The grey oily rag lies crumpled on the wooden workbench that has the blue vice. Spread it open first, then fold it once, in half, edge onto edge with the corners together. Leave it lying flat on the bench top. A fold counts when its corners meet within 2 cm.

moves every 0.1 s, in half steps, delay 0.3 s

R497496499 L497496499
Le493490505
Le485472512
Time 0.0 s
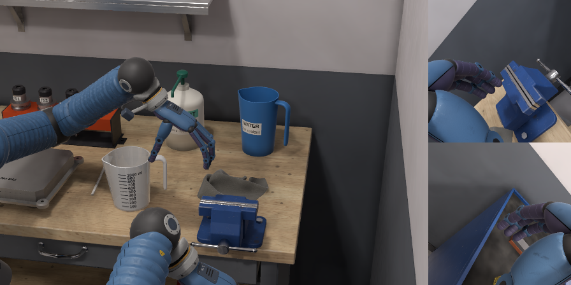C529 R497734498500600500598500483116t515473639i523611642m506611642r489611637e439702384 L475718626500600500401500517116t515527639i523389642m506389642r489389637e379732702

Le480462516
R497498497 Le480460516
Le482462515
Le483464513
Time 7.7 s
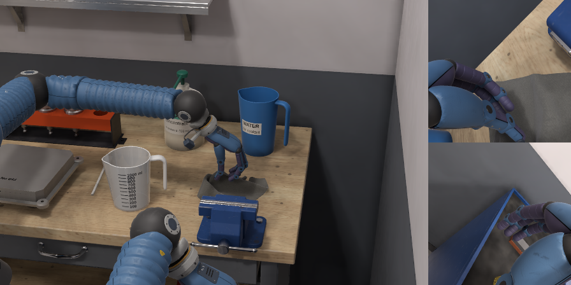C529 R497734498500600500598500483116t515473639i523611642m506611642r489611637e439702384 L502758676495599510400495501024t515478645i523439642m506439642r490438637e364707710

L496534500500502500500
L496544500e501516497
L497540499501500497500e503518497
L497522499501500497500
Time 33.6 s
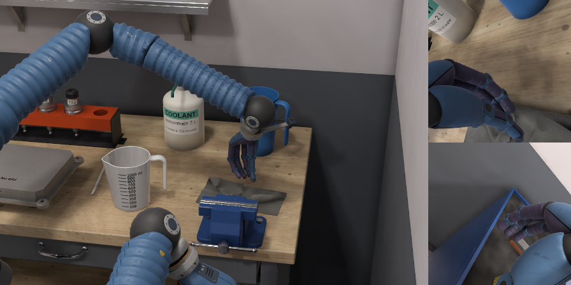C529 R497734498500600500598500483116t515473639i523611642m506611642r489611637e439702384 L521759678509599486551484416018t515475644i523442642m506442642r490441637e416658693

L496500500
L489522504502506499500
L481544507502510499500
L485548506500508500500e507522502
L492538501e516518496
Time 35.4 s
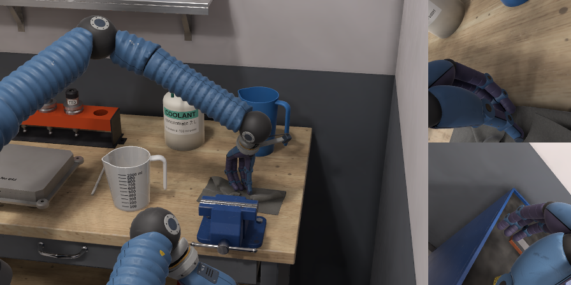C529 R497734498500600500598500483116t515473639i523611642m506611642r489611637e439702384 L518771679508599486548484414018t515475644i523442642m506442642r490441637e417662693

Lt500502500i500497501m500498501r500498500
L500496494503500503500t500506500i500493501m500493501r500495500
L502498489508500504500t500509500i500488500m500489500r500492500
L503498486508500504500t500511500i500485500m500485500r500490500
L502498489505500502500t500511500i500483500m500483500r500489500
R497496499 L503498490505500502500t500511499i500482499m500482500r500489500
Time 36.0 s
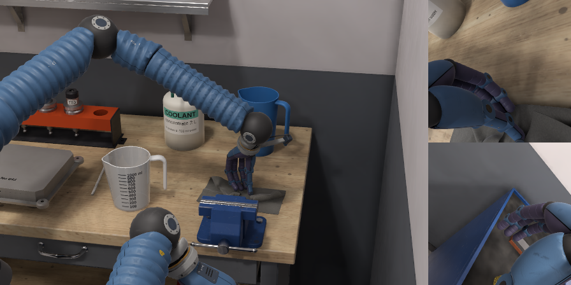C529 R497734498500600500598500483116t515473639i523611642m506611642r489611637e439702384 L519770678507599488548486413025t515478644i523438642m506438642r490438637e418661693

L503500490t500511499i500482499m500482500r500489500
L503500490503500501500t500511498i500483498m499483499r500490500
L501498491503500501500t500511498i500484499m499483499r500490500
L500498489503500501500t500511498i500485499m499483499r500490500
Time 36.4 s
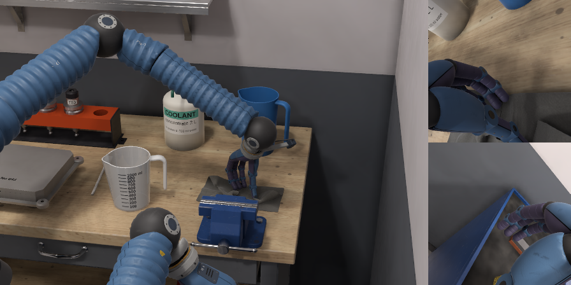C529 R497734498500600500598500483116t515473639i523611642m506611642r489611637e439702384 L520771676504600493548491413059t515492644i523418641m506419641r490424637e423659689

L502498489503500501500t500510501i500487499m500485499r500489500
L502498489t500511499i500489499m500486500r500489500
L503498490503500501500t500511499i500497502m501488501r500489500
L503498490t500511498m501488501r500490500
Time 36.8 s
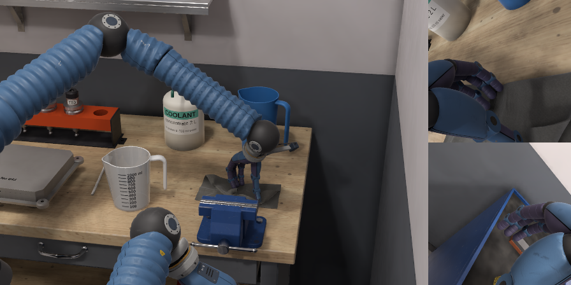C529 R497734498500600500598500483116t515473639i523611642m506611642r489611637e439702385 L521771674503600495548494412093t515506642i523398640m505399639r489410637e426658687

L502500489503500501500t501511497i500501502m501489500r500490500
L503500490t501509497i500497501m500490500r500491500
L503498490500500500500m500495501
L502498489500500500500i501499501m500500501
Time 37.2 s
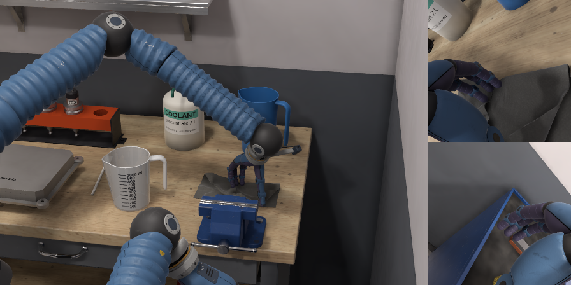C529 R497734498500600500598500483116t515473639i523611642m506611642r489611637e439702384 L522771673502600497548497412116t515520641i523391641m506384640r489396638e429656684

L502498489502500499500m500504501
L502500489i501502501m500507502
L502500489500500500500m500508502
L502498489i500503501m500509502
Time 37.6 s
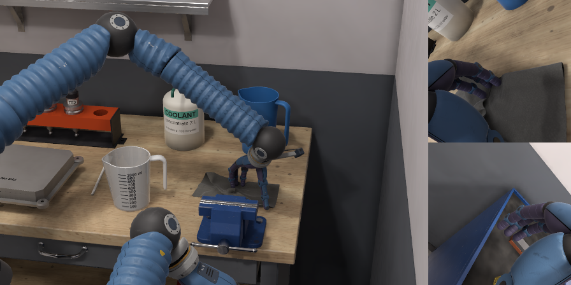C529 R497734498500600500598500483116t515473639i523611642m506611642r489611637e439702385 L523771671501600499548499412116t515526639i523387642m506377640r489388638e431656682

L504500488m500510502
L503500490500500500500m500509502
L503500490i499502500m500510502
L502500489
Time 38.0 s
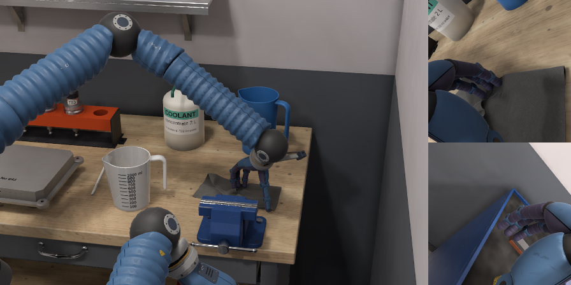C529 R497734498500600500598500483116t515473639i523611642m506611642r489611637e439702385 L524771669500600500548500412116t515526639i524388643m506383641r489388638e434655680

L502500489m499508502
L503500490m499508502
L503500490
Li500499500m500507501
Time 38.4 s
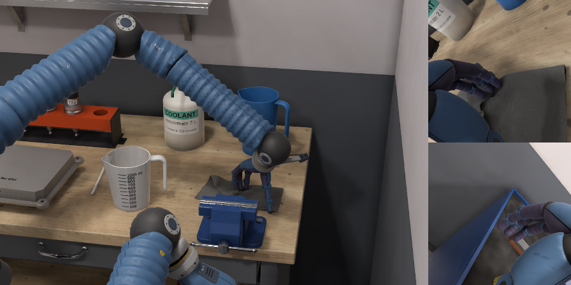C529 R497734498500600500598500483116t515473639i523611642m506611642r489611637e439702385 L525772667499600502548502412116t515527639i523390643m506387642r489388638e436655678

hold
hold
hold
hold
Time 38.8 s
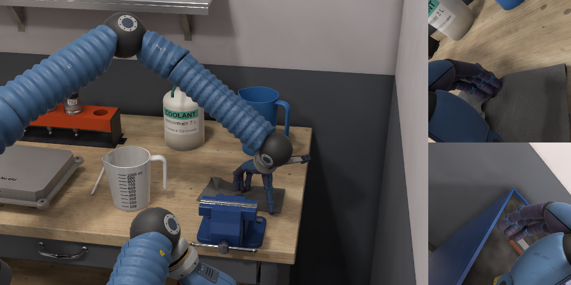C529 R497734498500600500598500483116t515473639i523611642m506611642r489611637e439702385 L526771666499600502548502412116t515527639i523389642m506390642r489388638e437654677

hold
Li500499499m501504501
hold
hold
L497500499m501504502
hold
Lm500503502
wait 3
Lm501503501
hold
hold
L497462499497500499500i500502500m500503500r500501500
L496430501t500496502i500506501m500504500r500504500
L496426501497508499500t500493502i500509500m500505499r500508500
L493446505497516499500t500491502i500510500m500508499r500510500
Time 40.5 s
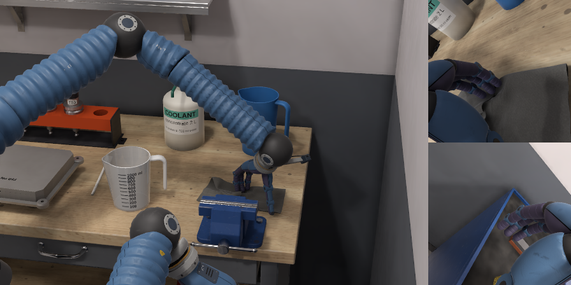C529 R497734498500600500598500483116t515473639i523611642m506611642r489611637e439702385 L526771666499600502548502412116t515527639i523389642m506391643r489388638e438654677

L494468507497526499500t500490501i500510500m500510500r500510500
L495488510496532501500t499491503i500510500m500510500r500510500
L495496510496536501500t499489500i500511500m500510500r500510500
L494498513496536500500t500489500i500511500m500510500r500511500
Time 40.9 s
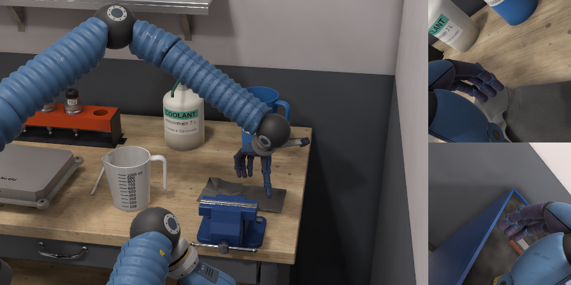C529 R497734498500600500598500483116t515473639i523611642m506611642r489611637e439702384 L525758667500600500541500409105t515519641i523400642m506399642r489398638e431650680

L492498512496536500500t500490498i500510500m500511500r500511500
L493496511496536501500t500495500i500510500m500511500r500511500
L493496511496536501500i500510500m500511500r500510500
L495496510496536500500t500497498i500511500m500510500r500510500
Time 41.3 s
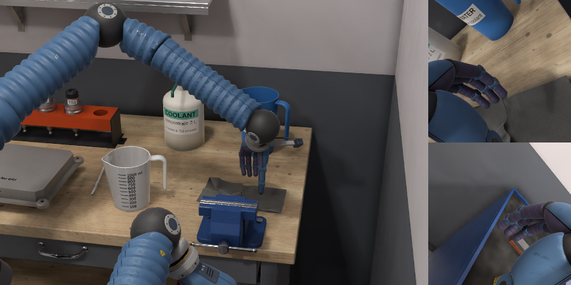C529 R498734498500600500599500483116t515473639i523611642m506611642r489611637e439702385 L525758669498600497515497401076t515504642i523414642m506412642r489412638e425650685

L493498511496536500500t500495499i500511500m500510500r500510500
L493496511497536499500t500495500i500511500m500510500r500511500
L494496513497536499500t500493501i500510500m500511500r500511500
L493498511496536501500t500491501i500505500m500510500r500507500e469532525
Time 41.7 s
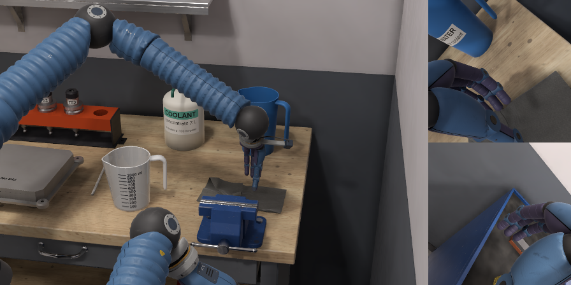C529 R497734498500600500599500483116t515473639i523611642m506611642r489611637e439702384 L524758672496600494488494401058t515501643i523428642m506427642r489426638e417653691

L493498511496534501500t500489501i500505500m500505500r500505500
L495498510496534500500t500489501m500503500r500504500
L495496510496536500500t500489500
L493496511496536500500t500489500
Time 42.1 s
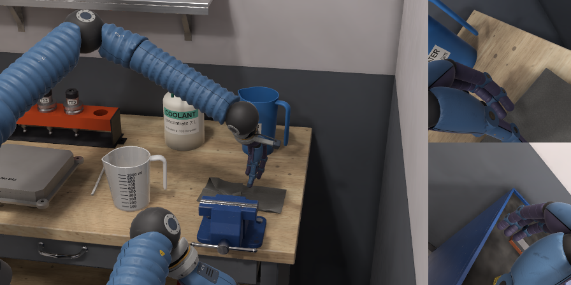C529 R497734498500600500598500483116t515473639i523611642m506611642r489611637e439702384 L523759674494600493462491408037t515492644i523439642m506440642r490438638e408659697

L494496513496536500500t500498500i500503499m500502499
L493498511496536501500t500499500i500501500m500501500
L493498511496536501500t500498500
L493496511496536500500t500495500i500501500
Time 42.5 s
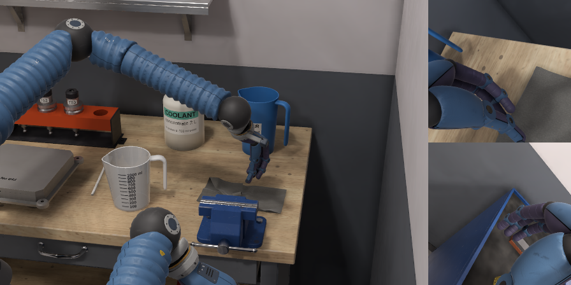C529 R497734498500600500598500483116t515473639i523611642m506611642r489611637e439702384 L522759677492599492439488422021t515478644i523442642m506442642r490441638e400667702

L493496511496536500500t500490500i500504498m500502499
L493498511496534500500t500499500i500499500m500499500
L496498506498520501500m500499500
hold
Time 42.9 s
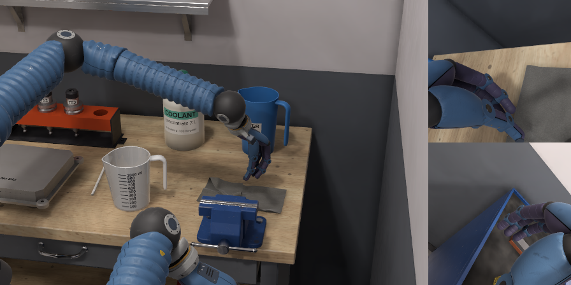C529 R497734498500600500599500483116t515473639i523611642m506611642r489611637e439702384 L521759680488599491420486441017t515475645i523444642m506443642r490441638e392676706

L497494497500500500500
hold
L496498500
L496518495502506499500
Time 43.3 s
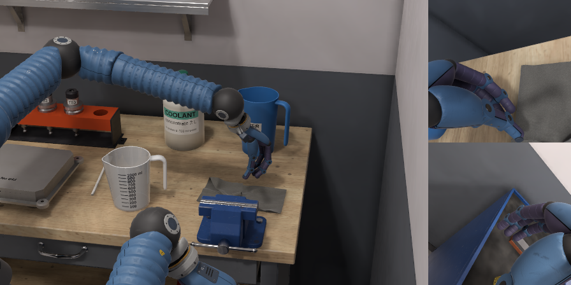C529 R497734498500600500598500483116t515473639i523611642m506611642r489611637e439702384 L521760681487599492414485452018t515475645i523442642m506442642r490441638e390681707

L496538491502510499500
L497544493502508499500
L497538497
L497520499
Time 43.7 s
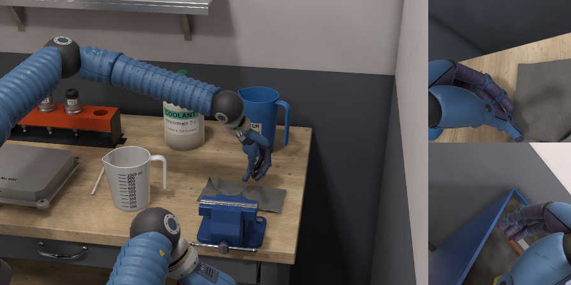C529 R497734498500600500598500483116t515473639i523611642m506611642r489611637e439702384 L521763680487599493412485454018t515475645i523442642m506442642r490441638e390681707

L496504500499500498500
hold
hold
hold
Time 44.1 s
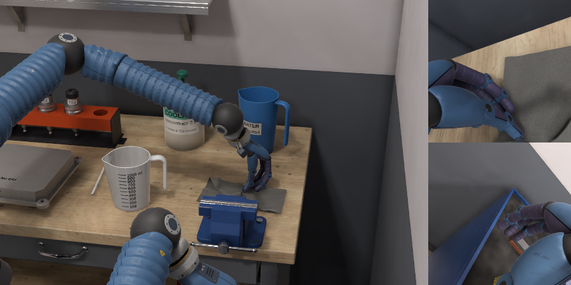C529 R497734498500600500598500483116t515473639i523611642m506611642r489611637e439702384 L521770680487599493411485456018t515475645i523442642m506442642r490441638e392678706

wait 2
L497498497
L495500498
L496500500
L496500500
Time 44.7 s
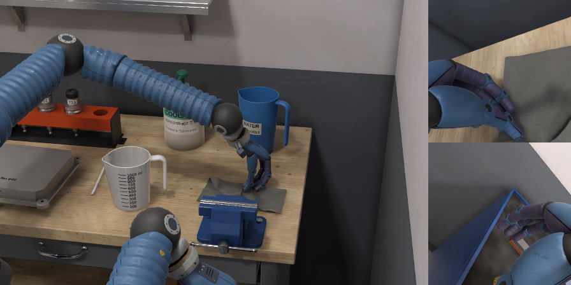C529 R497734498500600500598500483116t515473639i523611642m506611642r489611637e439702384 L521770680487599493411486456018t515475644i523442642m506442642r490441638e392679706

hold
hold
L493498498502500499500t500504500i501494501m500495501r500496500
L488500496503500497500t500508500i501489501m500490501r500492500
